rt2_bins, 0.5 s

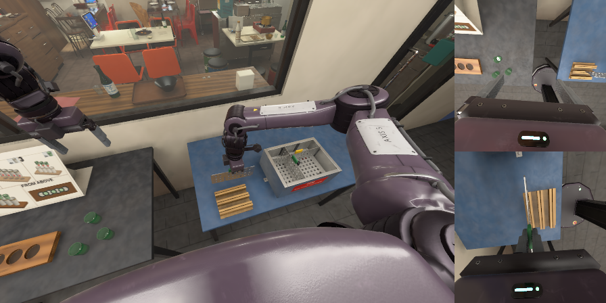R 448 -126 252, 0 0 -100, -100 1 0, 8. L 514 331 481, 0 0 -100, 0 -100 0, 110. Base. Camera 129 -17 840, 58 -15 -80, -24 -97 0

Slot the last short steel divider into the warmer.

0 132 90 138 128 128 70 255 128 128 128 128 128 128 0 128 128 128
